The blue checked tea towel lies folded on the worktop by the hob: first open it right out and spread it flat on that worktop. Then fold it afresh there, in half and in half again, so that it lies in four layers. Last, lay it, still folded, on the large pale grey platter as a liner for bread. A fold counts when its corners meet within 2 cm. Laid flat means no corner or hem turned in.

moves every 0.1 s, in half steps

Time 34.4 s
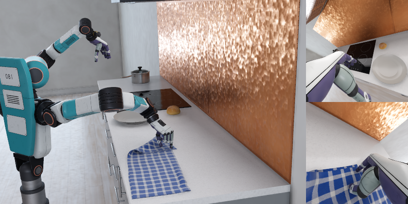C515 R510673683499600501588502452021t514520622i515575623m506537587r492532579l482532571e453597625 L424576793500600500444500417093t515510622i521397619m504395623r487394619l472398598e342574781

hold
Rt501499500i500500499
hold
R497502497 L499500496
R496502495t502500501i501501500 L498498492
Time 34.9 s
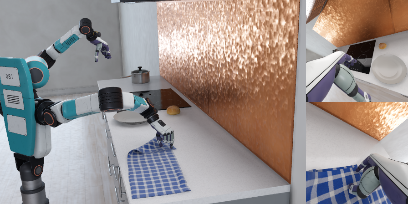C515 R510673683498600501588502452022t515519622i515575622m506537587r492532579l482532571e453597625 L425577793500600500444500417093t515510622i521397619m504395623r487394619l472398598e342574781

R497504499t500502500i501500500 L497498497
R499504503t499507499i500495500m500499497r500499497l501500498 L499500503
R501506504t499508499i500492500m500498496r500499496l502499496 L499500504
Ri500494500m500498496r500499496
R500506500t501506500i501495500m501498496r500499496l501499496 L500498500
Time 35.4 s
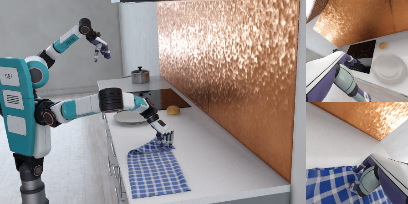C515 R510674683499600501588502452012t515525621i516570623m506535583r492531575l483531567e453598625 L424576793500600500445500417093t515510622i521397619m504395623r487394619l472398598e341574781

R499506498t502514497i502487498m501498496r500499496l501499496
R499506496t503524492i503475494m500499496r500499496l501499496
Rt503526489i503472490m500499496r500499496l501500496
R499504498t502519492i503479492m500499496r500499496l501500497
R498504501t501515494i499484493m500499496r500499496l501500497
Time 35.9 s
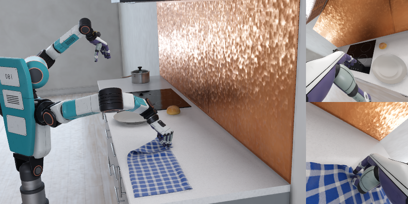C515 R510674683499600501588501452000t516542617i522554620m507533576r492529569l484530560e453598625 L424576793500600500444500417093t515510622i521397619m504395623r487394619l472398598e341574781

R500506500i496487494m500499496r500499496l500500497
Rt503512495m500499496r500499496
Rt502509497i497489496m500500497r500500496
Rt502504499i497493498m500500497l500501499
Rt502501501i498496499m500501498
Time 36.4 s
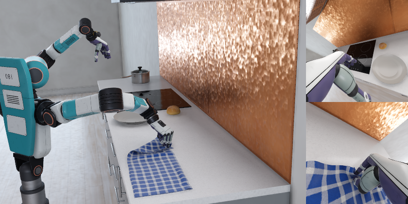C515 R510674683499600501588501452000t513541618i517555621m507532571r492528565l483531557e453598625 L424576793500600500444500417093t515510622i521397619m504395623r487394619l472398598e342574781

R497506499t503504501i500495498r499501498
Rt503504502i501496499l501500501
Rt503502502i500498500m500500502r500501500l501500503
Rt502500502i500498500m500500505r500501502l501500505
Rt503505499i501492498m500501507r500501504l500500506 L501500497
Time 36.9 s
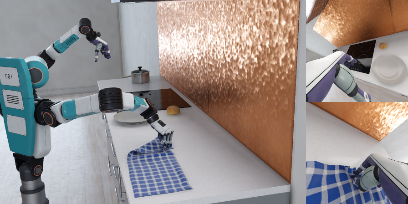C515 R510674683499600501588501452000t513542620i517557621m507533573r492530567l483531559e453598625 L424576793500600500444500417093t515510622i521397619m504395623r487394619l472398598e342574781

Rt504515494i503482493m500501505
Rt506525487i506472487m500500501r500500499l501500501
Rt506526486i506470486m500499498r500499496l501500498
Rm500499497l501500497
Rt506526486i506470485m500500497r499500496
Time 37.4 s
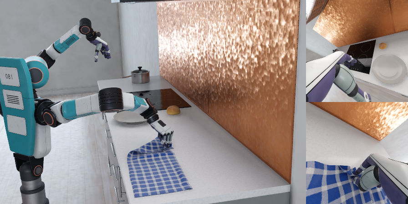C515 R510674683499600501588501452000t513543620i517556621m507533573r492529567l483531559e454598625 L424576793500600500444500417093t515510622i521397619m504395623r487394619l472398598e342574781

Rt507527486r499500496l501500498 L502500499
Rm500500498 L500500500
hold
L499498498
R498504501
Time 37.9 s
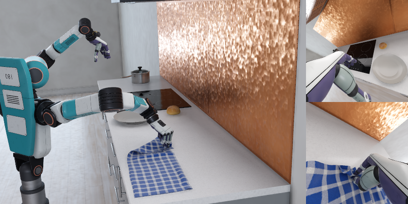C515 R510674683499600501588501452000t513543620i517556621m507533571r492529564l483531557e453597625 L424576793500600500445500417093t515510622i521397619m504395623r487394619l472398598e341574781

R494490502r500500499
R489472506
R481458512
R476458516t507527485
R484474509
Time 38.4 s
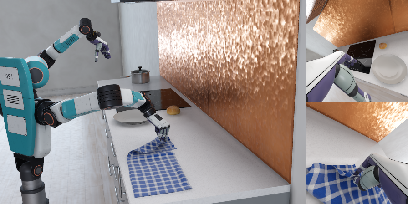C515 R506666686499600501588501452000t512543620i517556621m507533570r492529564l483531557e452594625 L425576794500600500444500417093t515510622i521397619m504395623r487394619l472398598e342574781

hold
R499498498
R501500502
L499500503
R499498503 L498500501
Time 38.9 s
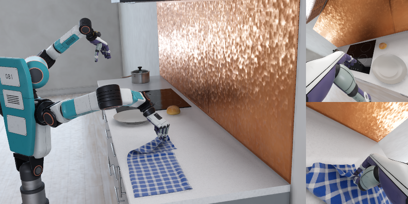C515 R506666686498600500588502452000t512543620i517556621m507533570r492529564l483531557e452594624 L424576793500600500444500417093t515510622i521397619m504395623r487394619l472398598e342574781

hold
R500500500
R494494502499500498500
R477470514496502495500
R459448528496502493500
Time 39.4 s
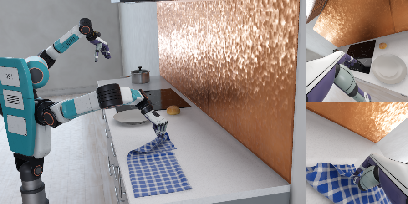C515 R502661688501600499587499451000t512543620i517556621m507533570r492529564l483531557e452593625 L424576793500600500444500417093t515510622i521397619m504395623r487394619l472398598e342574781

R447446536495502491500e501474523
R441454540494504489500e505468534
R439466545494504489500e507464548
R436478548495504491500t507528485e505454561
R432494549493504492500e506452576
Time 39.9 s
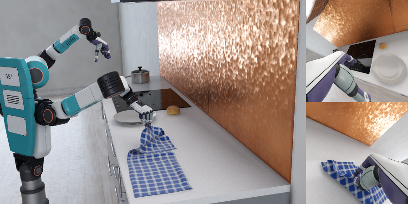C515 R486652700511599493585487449000t512543620i517554621m507533570r492529564l483531557e453584636 L424576793500600500444500417093t515510622i521397619m504395623r487394619l472398598e342574781

R432508549492504490500i506471485
R435524546495504491500
R440534543495504491500
R450540535496504493500
R462544527497502497500
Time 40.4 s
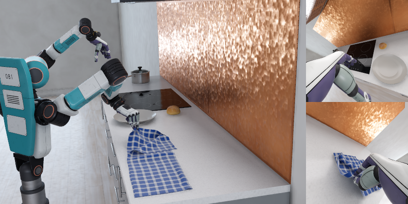C515 R471660712520597486581476447000t511543621i517554621m507533570r492529564l483531557e455575663 L424576793500600500444500417093t515510622i521397619m504395623r487394619l472398598e342574781

R474544517499502498500
R480544511499502498500
R486546509
R490542508500500500500e516532529
R494526502
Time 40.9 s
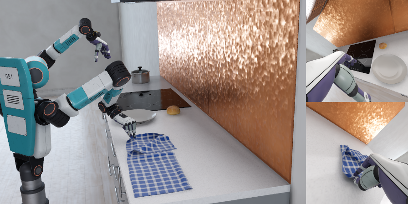C515 R467671715521597485580474446000t511543621i517554621m507533570r492529564l483531557e457580677 L424576793500600500444500417093t515510622i521397619m504395623r487394619l472398598e342574781

R499508498
hold
hold
hold
hold
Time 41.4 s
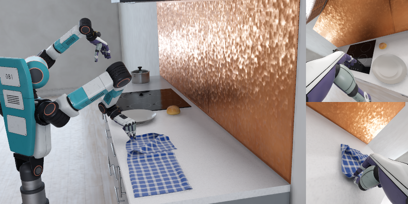C515 R467672714521597485580475446000t511543621i517554621m507533570r492529564l483531557e458581677 L424576793500600500444500417093t515510622i521397619m504395623r487394619l472398598e342574781

R501498497t507525487i505474487m500500501r499500501l500500502
R505496496t506513494i503485494m500502504r499500503l500500506
R507496496t504497500i500501500m500500511r499501510l500501511
R505498496t503497501i498503500m500501510r500501508l500501508
R505498496t503493501i496506501m500501507
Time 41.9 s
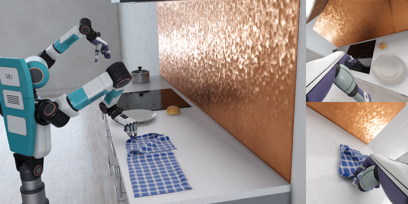C515 R468672714521597485581475446000t515539622i517556621m507534579r492530574l482531566e458581675 L424576793500600500444500417093t515510622i521397619m504395623r487394619l472398598e342574781

R505496496t502494501i497506501m500501503r500501503l500501502
R505496496t500493500i498507501m500501503r500501503l500501502
R505498496t500492500i499507501m500502506r500501503l500501502
R505498496t499491500i499509501m500501503l500501504
R504494494t500493500m500501503
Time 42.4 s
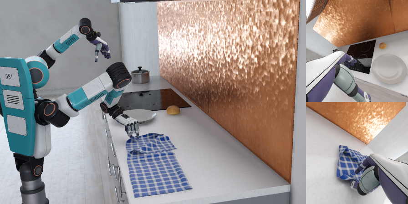C515 R470671713521597485580475446010t515527622i515568623m507536585r492531578l482533570e458581673 L424576793500600500444500417093t515510622i521397619m504395623r487394619l472398598e342574781

R503480497l500500501
R500464500t500505500i500500501l500500501
R496450501i500497500
R492446501501500502500i500495500
R479464507508500510500t500503499
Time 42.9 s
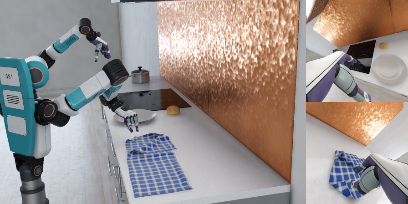C515 R469660713519597487581477446005t515531622i515566623m507536586r492531578l482532571e456576668 L424576793500600500444500417093t515510622i521397619m504395623r487394619l472398598e342574781

R466488511516500522500t501509497i501490498m500499498r500500498l501500498
R458504514517500528500t500499500i500499500m499500500r499500500l501500500
R458508512517500526500t500503499i500496499m500500499r500500499l501500500
R473506509512500517500t501507498i501491498m500499496r500499496l501499497
R490502503t501514495i502485496m500498496
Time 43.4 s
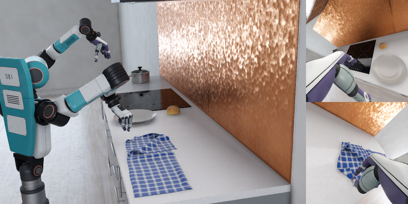C515 R459661716500600500583500445000t516539619i517556621m506535583r492531576l482532568e457578660 L424576793500600500444500417093t515510622i521397619m504395623r487394619l472398598e342574781

Rt501512496i502488497m500498496r500499496l502499496
Rt499490503i498511502m500501503r500501503l500501502
Rm500501503r500501503l500500504
Rm500501503r499501503l499501505
Rt500499501i500501500m500501503
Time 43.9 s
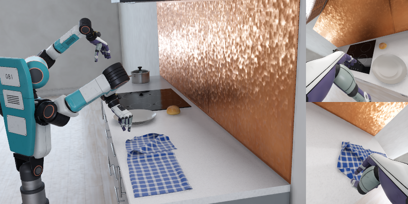C515 R459661716500600500583500445003t515532622i516564622m506536585r491531578l482532570e457579659 L424576793500600500444500417093t515510622i521397619m504395623r487394619l472398598e342574781

R513506494501502502500t500498500i500502500m500501502l500501501
R532516488504502507500t500495500i499505500
R546522485508504510500t500494500i499506501
R549522484508504510500e514546451
R542522486507502508500t500498500
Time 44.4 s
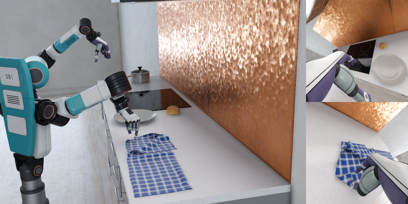C515 R469666713492600505581510442011t515527622i515569623m506536587r491532578l482532570e459586650 L424576793500600500444500417093t515510622i521397619m504395623r487394619l472398598e342574781

R530528490504502505500
R517532494
R506534498500500500500
R499524498
R499510498
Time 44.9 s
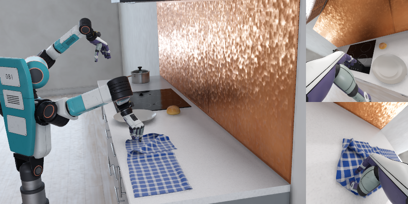C515 R472673712490599506581511442011t515526622i515569623m506536587r491532578l482532570e461591649 L424576793500600500444500417093t515510622i521397619m504395623r487394619l472398598e342574781

hold
hold
hold
Ri500501500
hold
R498502501
hold
R497504499
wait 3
R496502501t500497500i501505499
R493502504497500499500t500499500i501504499
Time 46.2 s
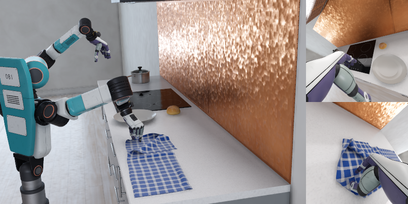C515 R472673712491599506581511442011t515526622i515569623m506536587r491532578l482532570e461591649 L424576793500600500444500417093t515510622i521397619m504395623r487394619l472398598e342574781

R491504505496500495500t500497501i501505499
R491504505496500495500t500499500i500505498
R491502505t500496500i500505499
R491500505499500498500i500504500
R491502505499500496500t500493500i500506500
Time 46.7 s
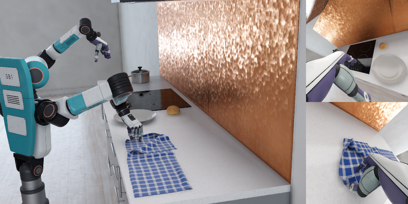C515 R470674714495600503581506442019t515523622i515577622m506536587r491532578l482532570e461588654 L424576793500600500444500417093t515510622i521397619m504395623r487394619l472398598e342574781

R491502505i500503501
R491502505t501491500i500505501
R491504505498500501500t501492500i500501501
R491504505t500496500i500502500
R493504504i500502500
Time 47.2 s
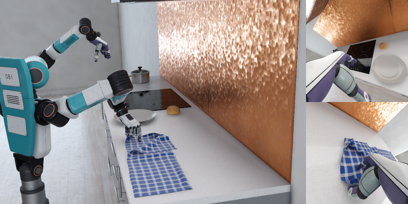C515 R468674715497600502581504442032t515513622i515585623m506536587r491532578l482532570e461587658 L424576793500600500444500417093t515510622i521397619m504395623r487394619l472398598e342574781

R492504502t500497500i501503500
R490504503t500496500i501500500
R491504505i500501500
R493502504t500497500i500498500
R493502504i500499500
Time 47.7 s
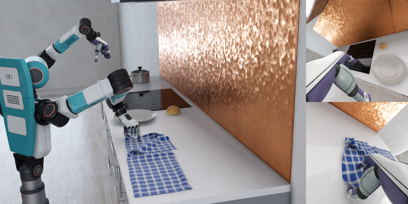C515 R466674717497600502581504442040t515509622i515591622m506536587r491532578l482532570e461586661 L424576793500600500444500417093t515510622i521397619m504395623r487394619l472398598e342574781

R490504503503500503500t500495500i501502499
R490504503t500493500i501505499
R491504505t500493500i501505499
R491504505t500492500i500505498
R493502504t500491500i500506498
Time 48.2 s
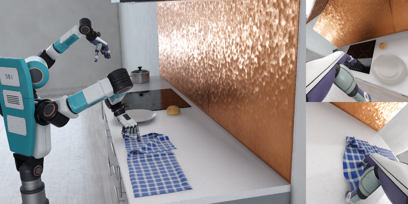C515 R464674718496600503581505442052t515501622i516598620m506536587r491532578l482532570e461585662 L424576793500600500444500417093t515510622i521397619m504395623r487394619l472398598e342574781

R495502504t500491500i501505498
hold
Ri501499500
Ri500496501
Ri500494502
R499482498i500493502
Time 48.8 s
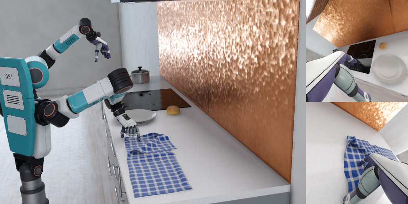C515 R463674718496600503581505442063t515491622i516602618m506536587r491532578l482532570e461585663 L424576793500600500444500417093t515510622i521397619m504395623r487394619l472398598e342574781

R499454498t500501500i500493502
R508442493t500504500i499499501
R524450482500502500500t500508500i499500501
R546468468497506499500t500510500i499497501
R567486453497506499500t500510500i500493502
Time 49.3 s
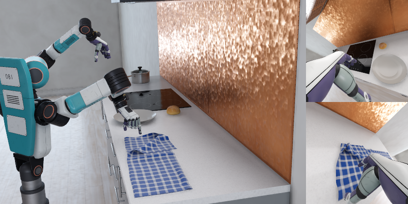C515 R469663714496600503580505440053t515499622i515596621m506536587r491532578l482532570e459584653 L424576793500600500444500417093t515510622i521397619m504395623r487394619l472398598e342574781

R577494446499506498500t500511500i500491502
R578496443499508496500t500511500i500491501
R578496443497508497500t500509500i500491501
R579496445497506497500t500507500i500491501e500552448
R579496445499506496500i500491500e498550454
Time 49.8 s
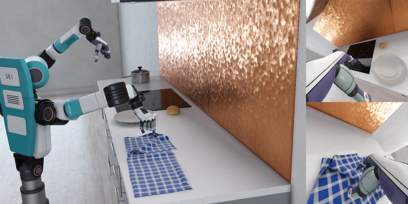C515 R490662699497600502576504435031t515513622i515582623m506536587r491532578l482532570e458597635 L424576793500600500444500417093t515510622i521397619m504395623r487394619l472398598e342574781

R578496443497508497500t500504500i500495500e493524466
R578496443496508495500t500504500e491504480
R579494445498506494500t500498500i500496500e489498480
R558496458499504496500t501508498i501485498m500499497r501499497l501500498e494502489
R527496479t500499500i499500500m499500500r501500500l501500501
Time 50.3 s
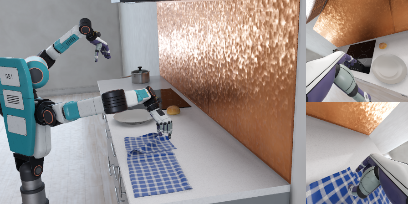C515 R510661685499600501572502431020t515518622i516571623m506536586r491531578l482532570e456600628 L424576793500600500444500417093t515510622i521397619m504395623r487394619l472398598e342574781

Rt500499500i500503500m500500501
Rt499499501i499508501r500500501
hold
Rt500501500
R498506501t500501500i500499500
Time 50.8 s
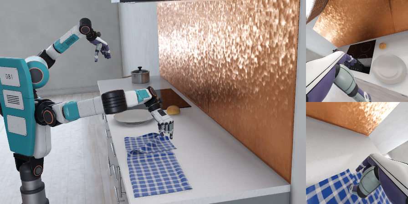C515 R511661684499600501572501431022t515519622i515576623m506536587r492531579l482532571e456600628 L424576793500600500444500417093t515510622i521397619m504395623r487394619l472398598e342574781

R496532501i500499500
R496554499501500502500
R497556497
R497544499
R498524501
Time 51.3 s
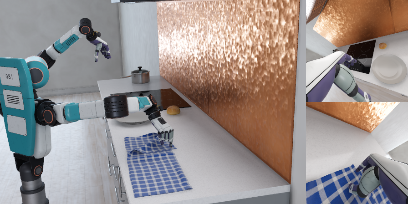C515 R510672684499600501572502431021t515520622i515575623m506536587r492531579l482532571e458606628 L424576793500600500444500417093t515510622i521397619m504395623r487394619l472398598e342574781

hold
hold
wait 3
R499502498
R499504498t500499500
R498504501
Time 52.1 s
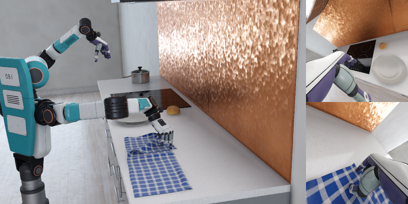C515 R510673684499600501572502431021t515519622i515575623m506536587r492531579l482532571e458607628 L424576793500600500444500417093t515510622i521397619m504395623r487394619l472398598e342574781

R498506501
Ri500501499
R499506498t500502500i500490499
Rt500506500
Rt500509500i500494500
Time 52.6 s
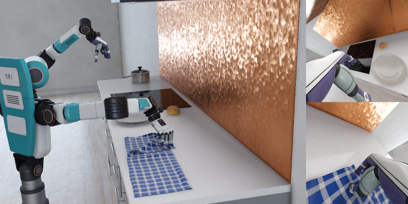C515 R510674685499600501572502431015t514522622i515567623m506536587r492531579l482532571e458607628 L424576793500600500444500417093t515510622i521397619m504395623r487394619l472398598e342574781

Rt500510500
R499508498t500504500i500498500
Rt501504500
Rt501508498i501492499m500500499r500500498l500500499
Rt503520493i503481495m500498496r500499496l501500497
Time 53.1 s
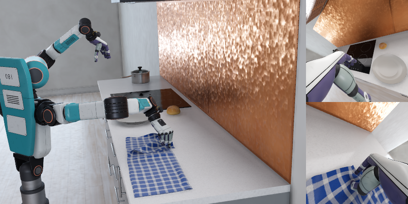C515 R510674685499600501572502431004t515531621i516562622m506536587r492531578l482532570e458607628 L424576793500600500444500417093t515510622i521397619m504395623r487394619l472398598e342574781

R501506497t503525490i504475492l502499496
Rt502516495i503485495m500498496r500499496l502499496
Rt500506499i501494498m500498496r500499496l502499496
Rt500503500i500497499m500498496r500499496l501499496
Rt500501501i500498500m500499496r500499496l501499496
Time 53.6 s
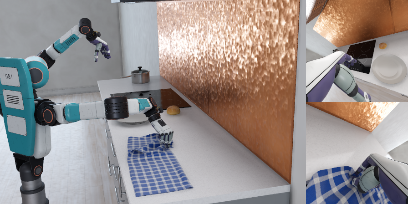C515 R510674685499600501572502431000t516539619i517556621m506533580r492530572l484530563e458607629 L424576793500600500444500417093t515510622i521397619m504395623r487394619l472398598e342574781

Rt500499501i500499500m500499496r500499496l500500498
Rt500502500i501496499m500500497r500500496
Rt501513496i502485495l500501501
R497504499499500498500t503523490i505475489m500500498r500500497l500501500
Rt504526487i506472486m500500497r500500496l500501499
Rt504526487i506471486m500500496l501500498
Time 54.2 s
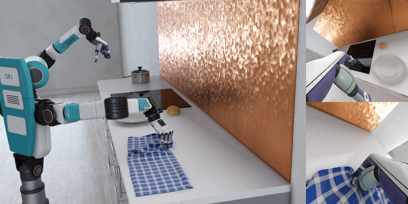C515 R510674685500600501572501431000t516541620i517556621m506533576r492529569l483531560e458607628 L424576793500600500444500417093t515510622i521397619m504395623r487394619l472398598e342574781

R499504498m501500496r500500496l501500498
Rm501500496r499500496
Rt504526486i506470485l500500499
hold
Rr500500498
hold
R500492500
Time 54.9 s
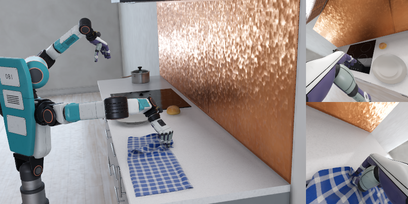C515 R510674685500600501572501431000t516542620i517557621m507533570r492529564l483531557e458607628 L424576793500600500444500417093t515510622i521397619m504395623r487394619l472398598e342574781

R503476501
R509460503
R517452507
R515464508
R508482504
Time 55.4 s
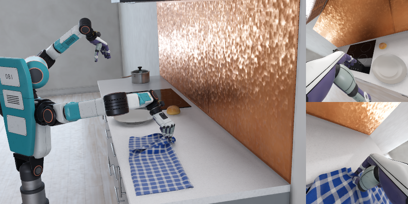C515 R513665686500600501572501431000t516542620i517557621m507533570r492529564l483531557e458603630 L424576793500600500444500417093t515510622i521397619m504395623r487394619l472398598e342574781

hold
hold
hold
R497504499
R490518495
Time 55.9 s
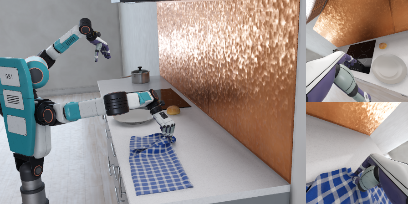C515 R513665686500600501572501431000t516542620i517557621m507533570r492529564l483531557e458603630 L424576793500600500444500417093t515510622i521397619m504395623r487394619l472398598e342574781

R480534492
R481540494
R486536494
R492520496
R497506499
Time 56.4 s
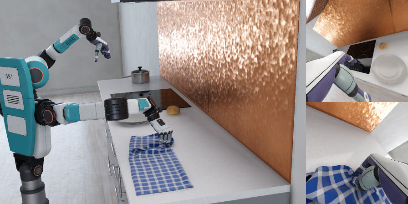C515 R510673684500600501572501431000t516542620i517557621m507533570r492529564l483531557e458608628 L424576793500600500444500417093t515510622i521397619m504395623r487394619l472398598e342574781

hold
hold
hold
hold
R498502501
Rt504525487
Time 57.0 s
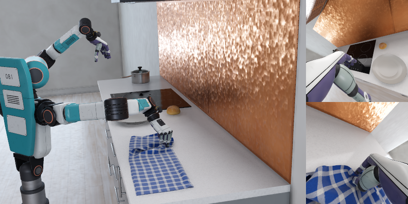C515 R509674685500600501572501431000t516542620i517557621m507533570r492529564l483531557e458608628 L424576793500600500444500417093t515510622i521397619m504395623r487394619l472398598e342574781

Rt502518492i504477491m499500504r500500502l501500502
R499500498t500503499i501493498m499501511r499501506l500501508
Rt499492502i499504501m499503511r499500509l500500510
Rt500491502i499506501m500503511r499502510l500501507
R500498500t500491502i499507501r500502507
